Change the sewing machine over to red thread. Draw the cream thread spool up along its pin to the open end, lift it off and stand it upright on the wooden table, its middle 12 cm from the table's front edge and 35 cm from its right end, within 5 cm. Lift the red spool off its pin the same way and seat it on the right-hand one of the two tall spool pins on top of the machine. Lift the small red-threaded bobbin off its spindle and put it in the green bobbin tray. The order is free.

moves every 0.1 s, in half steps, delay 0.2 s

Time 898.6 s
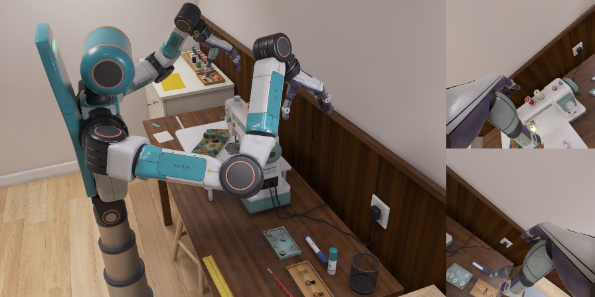C530 R549628520500600500594500533093t515490622i521603619m504605623r487605619l472601598e504641461 L492629612500600500406500467093t515510622i521397619m504395623r487394619l472398598e428636650

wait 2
Li501500500r500508502l500502501
Li502500500m501500500r500536501l501519507
Li502500500m502500500r501558485l504543503
Lr503561464l509560482
Lr504538462l509548467
Lr503516472l507526470
Ll503508484
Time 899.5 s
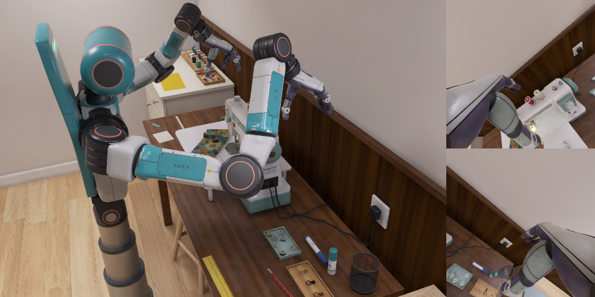C530 R549628520500600500594500533093t515490622i521603619m504605623r487605619l472601598e504641461 L492629612500600500406500467093t515510622i523397619m506395623r490460599l477453595e428636650

Ll502502495
Lr500501498l501500498
Ri501500500r500493502l500498501 Lr500500498
Ri502500500m501500500r500464501l501481507
Rm502500500r501442485l504457503 Lr500500499
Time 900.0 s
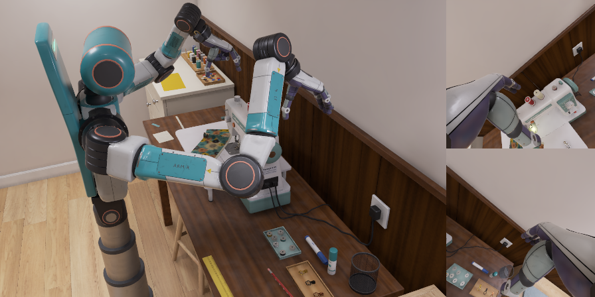C530 R549628520500600500594500533093t515490622i521603619m504605623r487605620l472601598e504641461 L492629612500600500406500467093t515510622i523397619m506395623r491469579l482468571e428636650

Rm502500500r503439464l509440482
Ri501500500r504461462l509452467
Rr503484472l507474470
Rl503493484
hold
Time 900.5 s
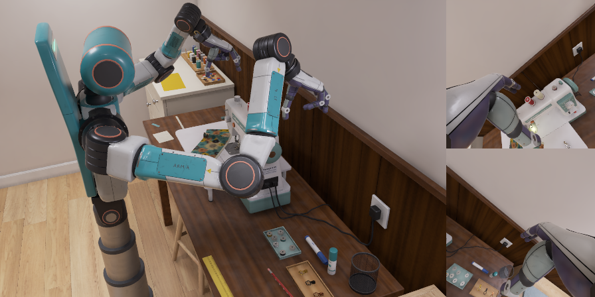C530 R549628520500600500594500533093t515490622i524603619m506605623r491532584l480534577e504641461 L492629612500600500406500467093t515510622i523397619m506395623r491468578l482468571e428636650

Rt500504500i500497501m500496500r500500497l501500498 L508508502500504500500t500496500i500503501m500504500e496498501
Rt500507500i500494502m500493500 L524520504500508500500t500493500i500506502m500507500e488498505
R498498500t500510500i500491503m500490500 L535530506500512500500t500490500i500509503m500510500e484496508
R498498500t500511500i500492502m500489500 L541532508500514500500t500489500i500508502m500511500e486494507
Rt500511500i500491502m500489500 L541532508500514500500t500489500i500509502m500511500e490504506
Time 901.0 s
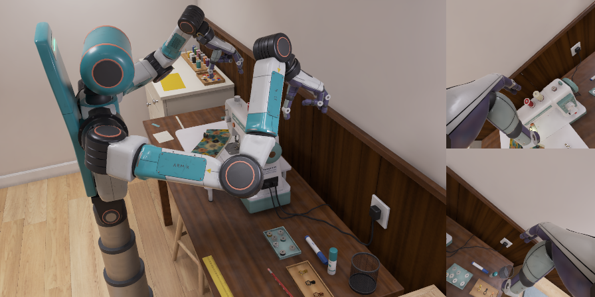C530 R549628520500600500594500533090t515495622i524599621m506600623r491532579l482533571e504641461 L496632613500600500404500471089t515505622i523401620m506400623r491468578l482468571e427636651

Rt500511500i500491501m500489500 L541532508500514498500t500489500i500509501m500511500
Rt500510500i500490501m500489500 L541534508500514498500t500490500i500510501m500511500
Rt500507500i500489500m500489500 L540534505499512498500t500493500i500511500m500511500
Rt500506500i500495500m500495500 L536536504498510500500t500494500i500505500m500505500
Rt500505500i500496500m500496500 L534536506500510500500t500495500i500504500m500504500
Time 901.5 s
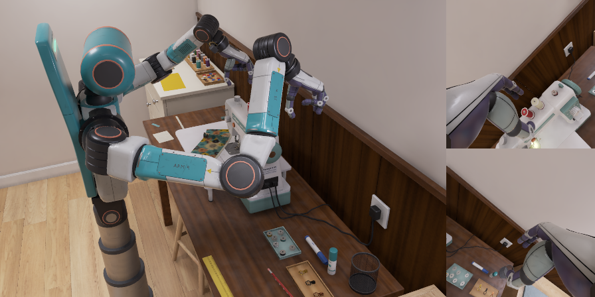C530 R549628520500600500594500533055t515512622i524583623m506581623r491532578l482533571e504641462 L508643615500600500401500485055t515488622i523417623m506419623r491468578l482468571e427639651

Rt500498500i500499500 L532538505500508498500t500502500
Rt500505499i499493500m500493499r500499497l501499498 L528538505500506498500t500495499i500507500m500507499r500501497l501500498
Rt500497500i500499500m500499500r500499500l501500500 L523536506t500503500i500501500m501500500r500500499l501500500
Rt500502500i500499500 L523534506500502500500t500498500i500501500
Rt500505500i500497500m500499500r499500500 L522536503500502500500t500496500i500503500m500501500l500500501e506524491
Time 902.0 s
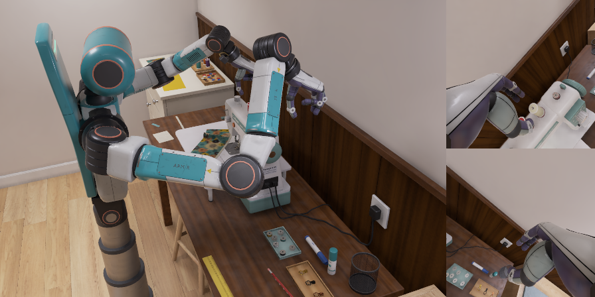C530 R549628520500600500594500533044t515517622i523576623m506575623r491531577l482532570e504641462 L516652616500600500400500491044t515483622i523424623m506425623r492469577l482468570e428643650

Rt501516497i499491499m500493498r500499496l501499497 L518534502t501484497i500509499m500508498r500501496l501501497
Rt500501500i500501500m500501500r500500499l500500501 L510524500t500499500i500499500m500499500r499500500l500500501
Rl500500501 Lr500500501
L500500500l500499502
hold
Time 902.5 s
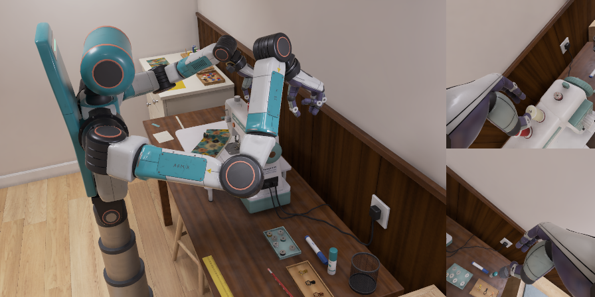C530 R549628520500600500594500533035t516524621i523573623m506573622r491531577l482532569e504641461 L521660617499600500400499492035t516477621i523427623m507427622r491469577l482468569e430648648

Rm500501500
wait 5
L498498500
hold
hold
L498502500t500499500i500501500
L498514500t500498500m500501500
L498528500t500493499i500503500m500503500r500500498l501500499
L498536500t500499500i500502500m500501500r500500499l501500500
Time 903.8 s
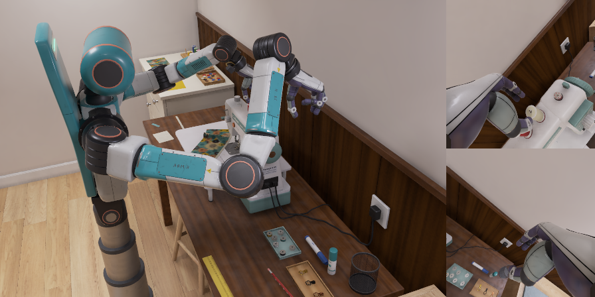C530 R549628520500600500594500533044t515518622i523577623m506577623r491531578l481532570e504641461 L521660617500600500400500492044t515482622i523423623m507423623r492469578l482468570e429648648

L498538501t500498500i500502500m500501500
L498534500t500494499i500504500m500504499r500501498l501500499
L498530500t500498500m500503500r499500500l500500501
L498518500t500497500i500506500m500505500
Lt500498501i500506500m500504501r500500501
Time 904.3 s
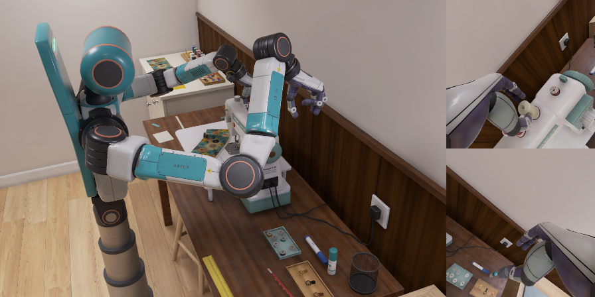C530 R549628520500600500594500533044t515518622i523577623m506577623r491531578l481532570e504641461 L520669617500600500400500492036t515477622i523427623m507426623r492469577l482468570e427652648

Lt500497500i500506500m500504500
Lt500496500i500506500m500505500
Lt500501500i500501500m500506500
Lt500498500i500503500m500501500
Lt500492498i499506499m500503499r500500498l501500499
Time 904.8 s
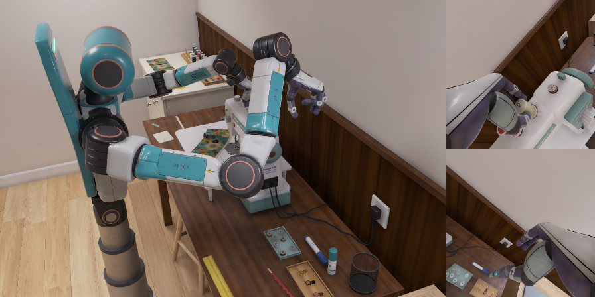C530 R549628520500600500594500533044t515518622i523577623m506577623r491531578l481532570e504641461 L520672617500600500400500492026t515474622i524434623m507432623r491469578l482468571e426653648

Lt501486496i499509498m499505497r500501496l502501496
Lt501488497i499508499
Lt501489497r500501496l502501496
L498494500r500501496l502501496
L498478500t501489496r500501496l501501496
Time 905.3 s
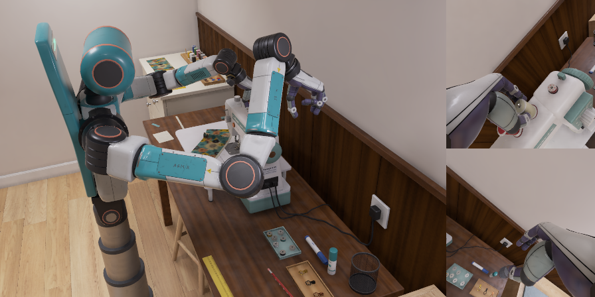C530 R549628520500600500594500533044t515518622i523577623m506577623r491531578l481532570e504641461 L520672617500600500400500492024t515473622i524435623m506433623r492469576l483469567e426653648

L498458500t501487496i499508498m500506498r500501496l501501496
L498442500t501486496i499509498r500501496l501500497
L498438500r500501496l501500497
L500444500m500507498r500501496
L500454500t502485495r500501496l500500498
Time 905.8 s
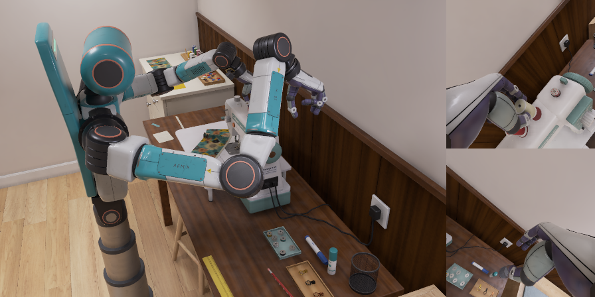C530 R549628520500600500594500533044t515518622i523577623m506577623r491531578l481532570e504641461 L520662617500600500400500492023t515472622i524435623m506433623r492471570l484470561e429648648

L498472500r500500496l500499499
Ll500499499
hold
L500500500r500500497l500499499
hold
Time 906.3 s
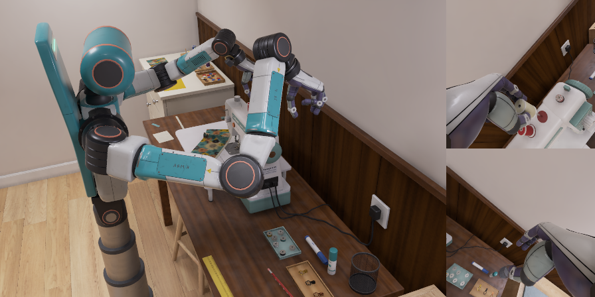C530 R549628520500600500594500533044t515518622i523577623m506577623r491531578l481532570e504641461 L520654617500600500400500492023t515472622i524435623m506433623r492472565l483469557e431646648

hold
L489498479
L478496454
L466494428
L460494410
L457498404e522498487
L457504404
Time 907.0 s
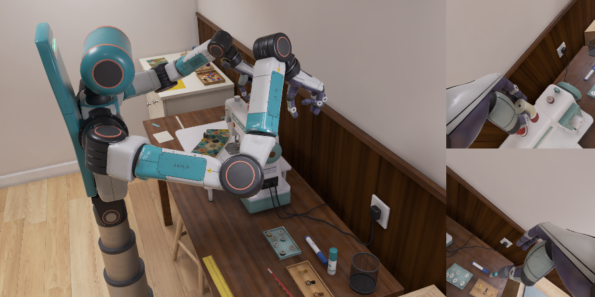C530 R549628520500600500594500533044t515518622i523577623m506577623r491531578l481532570e504641461 L515654606500600500400500492023t515472622i524435623m506433623r492472564l483469556e433646646

L459518404
L462534407
L469552415
L475566422
L482578430
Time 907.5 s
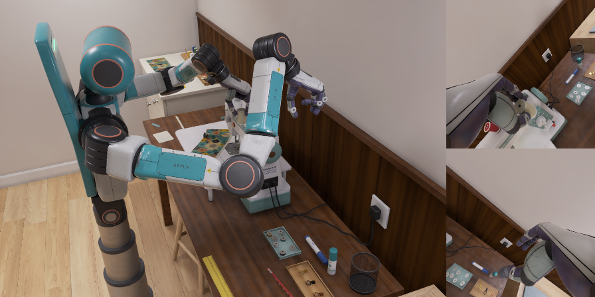C530 R549628520500600500594500533044t515518622i523577623m506577623r491531578l481532570e504641461 L505658582500600500400500492023t515472622i524435623m506433623r492472564l483469556e440648641

L484584439
L487588443t503485496i498510498
L489590444
L489590444e503548470
L487590443e502546467
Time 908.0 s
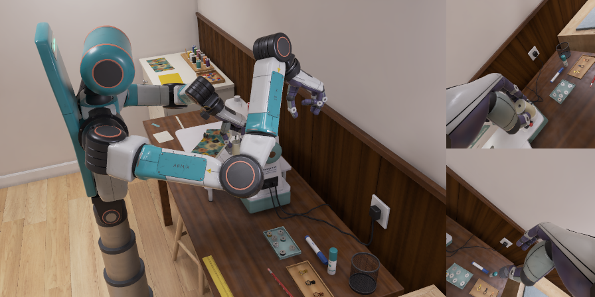C530 R549628520500600500594500533044t515518622i523577623m506577623r491531578l481532570e504641461 L500679564500600500400500492023t515472622i524435623m506433623r492472564l483469556e444661632

L487590443e499550463
L489590444e497550460
L489590444e495550460
L489590444e494548457
L486590445e492546457
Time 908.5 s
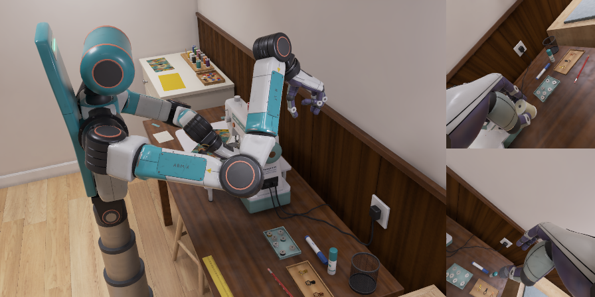C530 R549628520500600500594500533044t515518622i523577623m506577623r491531578l481532570e504641461 L497704548500600500400500492023t515473622i524436623m506434623r492472564l483469556e444675622

L488588446e490544456
L489588452e489542458
L491588461e486536466
L493588476e481532475
L496582489e479526485
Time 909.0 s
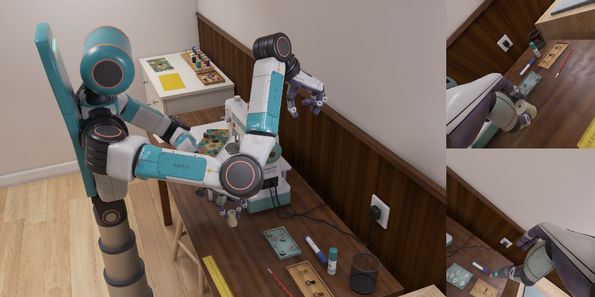C530 R549628520500600500594500533044t515518622i523577623m506577623r491531578l481532570e504641461 L495729534499600500400499492023t516473622i524436623m506434623r492472564l483469556e442687610

L499566498e481520492
L500550500e487514495
L500538500e491510496
L500528500
L498514501
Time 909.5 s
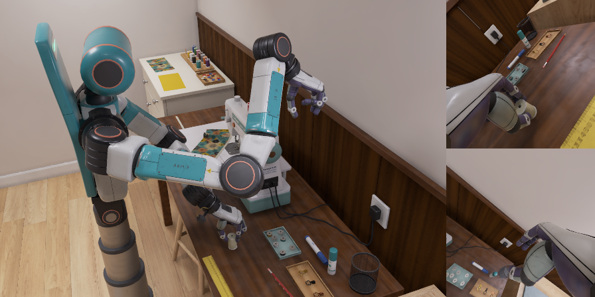C530 R549628520500600500594500533044t515518622i523577623m506577623r491531578l481532570e504641461 L494749530500600500400500492023t516473622i524436623m506434623r492472564l483469556e438693605

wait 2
Lt501488497i499506499m500504499
Lt500496499i500502500m500501500
Lt500501500i500499500m500499500r500501500
Lr500501500
Lt500501500i500499500m500499500r500499500
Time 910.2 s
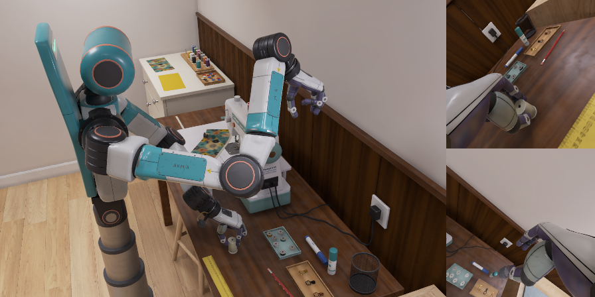C530 R549628520500600500594500533044t515518622i523577623m506577623r491531578l481532570e504641462 L494752530500600500400500492024t515473622i524436623m506433623r492472564l483469556e437694605

L500500500t500501500i500499500m500499500r500499500
Lt500503500i500497500m500497500
Lt500506500i500492500m500494500r500500503l500500502
Lt500508500i500489500m500491500r499499507l500501506
Lt500505500m500494500r499499505l499500510
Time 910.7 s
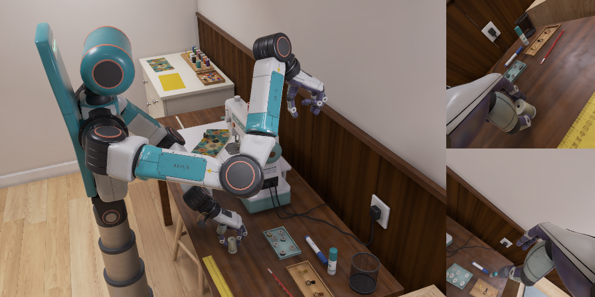C530 R549628520500600500594500533044t515518622i523577623m506577623r491531578l481532570e504641461 L494753530500600500400500492030t515476622i524433624m506430623r492471565l483469556e437695605

Lr499500503l499499510
Lr500499503
Lr500499503l500499505
Lr500499503l501499504
L500496500r500499503l501499502
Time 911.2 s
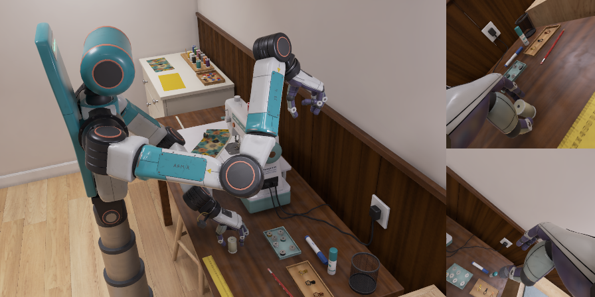C530 R549628520500600500594500533044t515518622i523577623m506577623r491531578l481532570e504641461 L494753530500600500400500492045t515482622i524423623m506423623r492470573l481469567e437695605

L500476500r500499503l501499502
L500450500
L500424502e519478515
L501406506e524470518
L502398519e523466524
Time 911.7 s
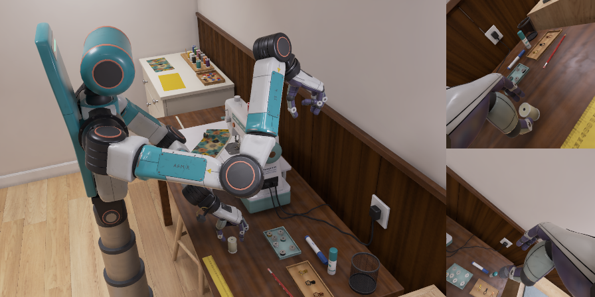C530 R549628520500600500594500533044t515518622i523577623m506577623r491531578l481532570e504641461 L494746530500600500400500492045t515483622i524423623m506423623r492469578l482468571e438693606

L503400531e519462533
L505404547e513460542
L505410557e505458548
L504412561e503456550
L509414560e501454549
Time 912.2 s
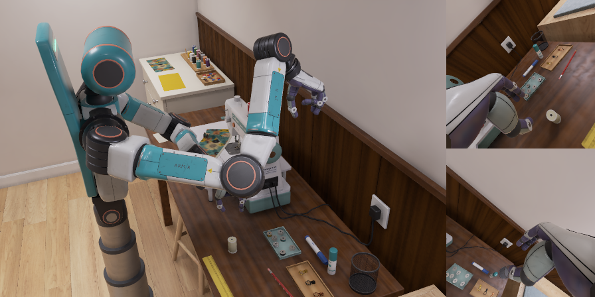C530 R549628520500600500594500533044t515518622i523577623m506577623r491531578l481532570e504641462 L495719539500600500400500492045t515483622i524423623m506423623r492469578l482468571e443684614

L510414560e501452548
L508414562e497450547
R496498499 L506412561e495448546
R498498501 L508412562
R501500504 L509414566
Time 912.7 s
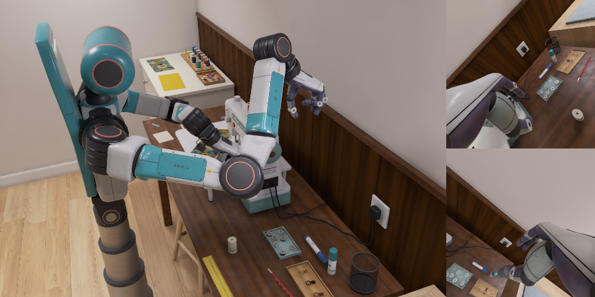C530 R549628519500600500595500532044t515518622i523577623m506577623r491531578l481532570e503641461 L497693557500600500400500493045t515483622i524423623m506423623r492469578l482468571e442668629

L509414566500500500500
R500498502 L508414563
L508416563
L511420566
L514426573
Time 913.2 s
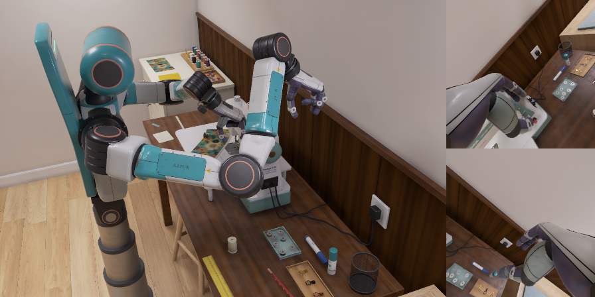C530 R549628520500600500594500533044t515518622i523577623m506577623r491531578l481532570e504641461 L499672573500600500400500493045t515483622i524423623m506423623r492469578l482468571e439658638

L518436582
L522448589
L527464595
L528478597
L532490600e464486522
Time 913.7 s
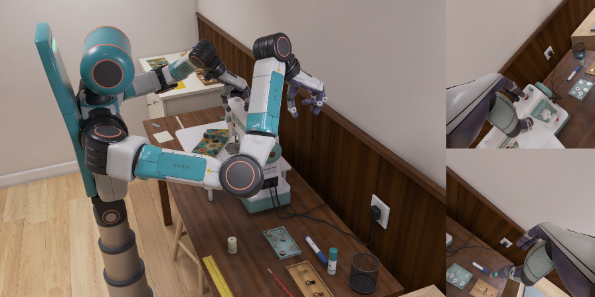C530 R549628520500600500594500533044t515518622i523577623m506577623r491531578l481532570e504641461 L504655595500600500400500493045t515483622i524423623m506423623r492469578l482468571e432647647

L534498600
L534504599
L531510594t500498500i500503500m500502500
L522530571t500497499i500504499
L514552544t500492498i499506499m500504499r500501497l501500498
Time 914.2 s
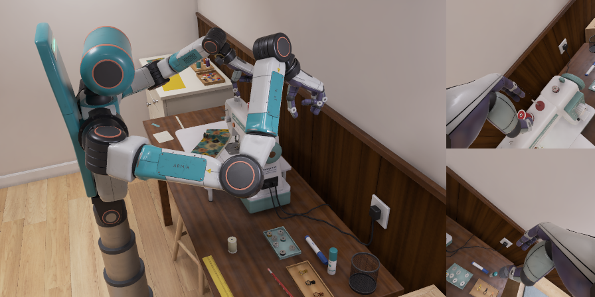C530 R549628520500600500594500533044t515518622i523577623m506577623r491531578l481532570e504641461 L513654622500600500400500493045t515482622i524423623m506423623r492469578l482468571e423645652

L506562518t500498500i500501500m500501500r499500500l501500500
L501560504i500501500m500501500
L500550500t500499501i500503500m500504500l500500501
L498540500t500496500i500505500
L498522500t500495500m500505500
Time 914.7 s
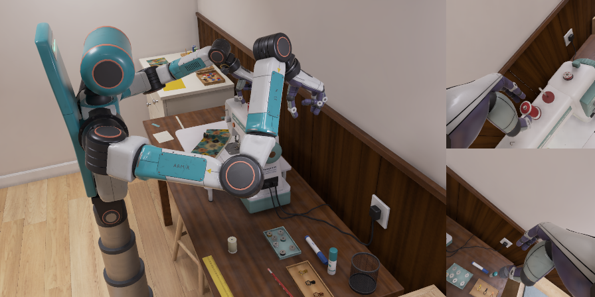C530 R549628520500600500594500533044t515518622i523577623m506577623r491531578l481532570e504641461 L516668630500600500400500493037t515479622i524427623m506426623r491469578l482468570e419650652

L499506498t500495500i500504500m500504500
Lt500496500i500505500m500504500
Lt500496500i500505500m500504500
Lt500497499i500502500m500501500
L498500500t501492498i499504499m500503499r500501497l501500498
